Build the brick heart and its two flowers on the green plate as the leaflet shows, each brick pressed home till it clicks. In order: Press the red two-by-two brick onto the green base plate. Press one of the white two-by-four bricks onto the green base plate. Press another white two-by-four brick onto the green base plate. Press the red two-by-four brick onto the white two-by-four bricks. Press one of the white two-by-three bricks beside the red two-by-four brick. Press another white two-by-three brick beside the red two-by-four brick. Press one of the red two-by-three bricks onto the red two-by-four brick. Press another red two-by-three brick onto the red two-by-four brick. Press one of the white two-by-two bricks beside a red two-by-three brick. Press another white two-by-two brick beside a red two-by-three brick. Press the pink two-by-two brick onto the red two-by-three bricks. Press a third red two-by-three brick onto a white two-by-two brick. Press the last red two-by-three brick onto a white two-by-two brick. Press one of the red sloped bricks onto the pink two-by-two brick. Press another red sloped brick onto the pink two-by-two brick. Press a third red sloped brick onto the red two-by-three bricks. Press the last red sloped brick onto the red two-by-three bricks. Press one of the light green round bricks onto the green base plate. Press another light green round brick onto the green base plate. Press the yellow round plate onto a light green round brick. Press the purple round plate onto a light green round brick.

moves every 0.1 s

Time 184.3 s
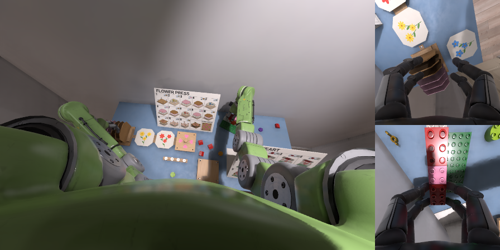C565 R583703359500600503448503414025t518480645i518521646m482521645r482480645e566628287 L391670311501600500446501416058t519537646i518463647m482463647r482537646e447626260

R500512498
R500511498
hold
hold
R500509498t500518493i500473489m500473489r500526489
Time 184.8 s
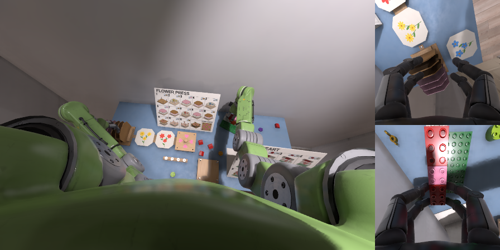C565 R583704360500600503448503414025t518480645i518521645m482521645r482480645e566628288 L392670312501600500446501416058t519537646i518463647m482463647r482537646e447626261

R500507498t500506498i500490497m500490497r500509497
R500505498t500499500i500500501m500500501r500500501
R500503498t500499500i500501500m500501500r500499500
Rt500498500i500501500m500501500r500499500
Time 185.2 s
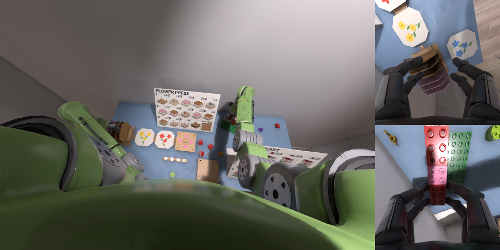C565 R583704359500600502448502414028t518478646i518523646m482523646r482478646e566628286 L391670311501600500446500416058t519537646i518463647m482463647r482537646e447626260

R500499498t500498500i500501500m500502500r500499500
R500487497t500494500i500505500m500505500r500495500
R499476497t500488500i500511500m500511500r500487500
R496475495500501500500t500488500i500512500m500512500r500487500
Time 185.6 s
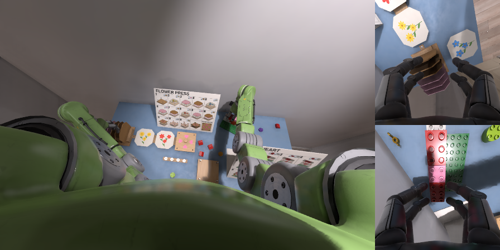C565 R582699358500600503448502414041t518471646i518528646m482528646r482472646e565628284 L391669311501600500446500416058t519537646i518463647m482463647r482537646e447626259

R491480491500503500500t500492500
R482486483500505501500t500497501r500496501
R471490473499506501500t500499501
R458494460496507502500
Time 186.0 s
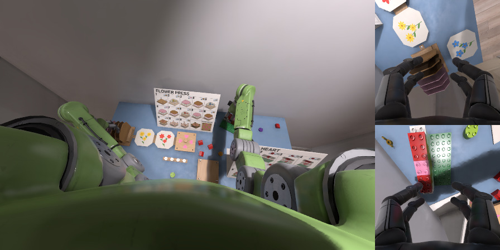C565 R574692351500600503443502418057t518463646i518536646m482536646r482463647e561631276 L391670311501600500446500416058t519537646i518463647m482463647r482537646e447626259

R447497449494509504500
R441501444493510506500
R440505444492509507500
R443512448493509506500
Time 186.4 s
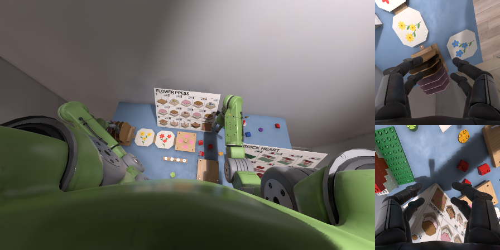C565 R550692329493600495432492427057t518463647i518537646m482537646r482463647e555636257 L391670311501600500446500416058t519537646i518463647m482463647r482537646e447626260

R450518454496510504500
R460525463498509502500
R470530472499507502500
R482528483499506502500
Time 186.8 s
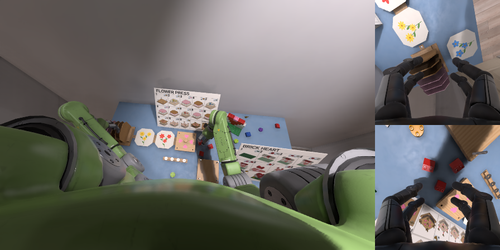C565 R532702313490599493424487436057t518463647i518537646m482537646r482463647e554640243 L391670311501600500446500416058t519537646i518463647m482463647r482537646e447626260

R491523491500504501500
R497513496500502501500
hold
hold
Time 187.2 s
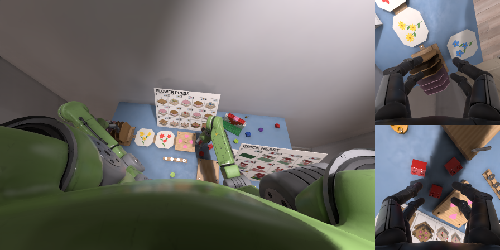C565 R529708311488599492422486439057t518463647i518537646m482537646r482463647e554641242 L391670311501600500446500416058t519537646i518463647m482463647r482537646e447626260

hold
R500503501501501499500t500505500i500495501m500495501r500505500
R500508503
R500517501t500501500i500499500m500499500r500501500
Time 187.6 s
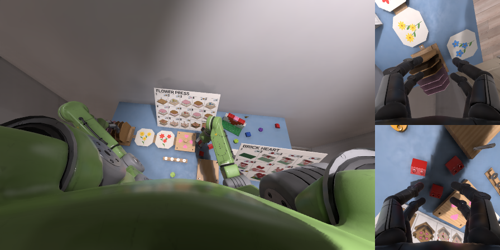C565 R529709312489599493421487440053t518466647i518535647m482535647r482465647e554641242 L391670311501600500446500416058t519537646i518463647m482463647r482537646e447626260

R500524500t500507499i500490498m500491498r500510498
R500520500t500501500i500499500m500499500r500502500
R501512499
R502505498
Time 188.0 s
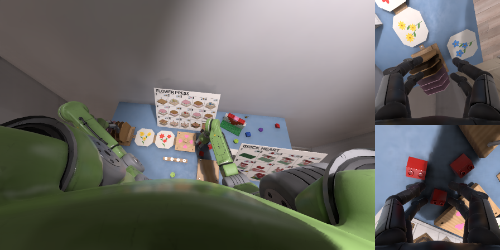C565 R529718312489599493421487440045t518469646i518530647m482531646r482470647e553642243 L391670311501600500446500416058t519537646i518463647m482463647r482537646e447626260

R501501498t500499500i500501500m500501500
Rr500498500
Rr500498500
Rm500491500r500499500
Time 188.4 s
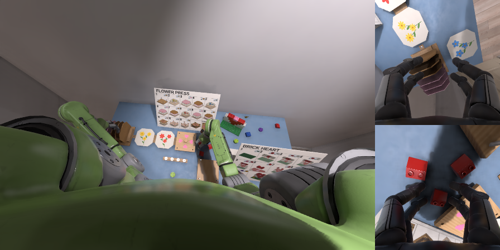C565 R529718312489599494421488440046t518469646i518531647m482531647r482470646e554642244 L391670311501600500446500416058t519537646i518463647m482463647r482537646e447626260

hold
Rm500486496
Rm500486496r500509501
Rm500486495r500506502
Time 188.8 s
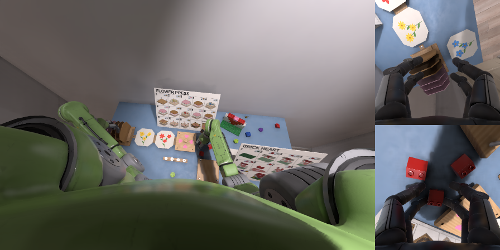C565 R529718312489599494421488440046t518469646i518531647m482517644r482471647e554642244 L391670311501600500446500416058t519537646i518463647m482463647r482537646e447626260

Rm500487495r500505502
Rm500487495
Rr500505500
hold
Rm500490496r500506500
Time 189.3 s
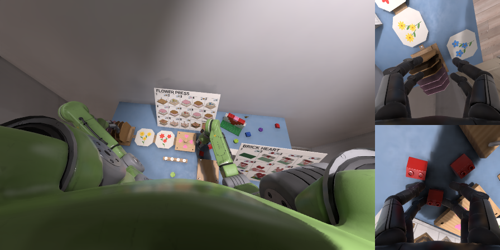C565 R529718312489599494421488440046t518469646i518531647m482514643r482470648e554642243 L391670311501600500446501416058t519537646i518463647m482463647r482537646e447626260

hold
hold
R504501499
R507500500
R511499503
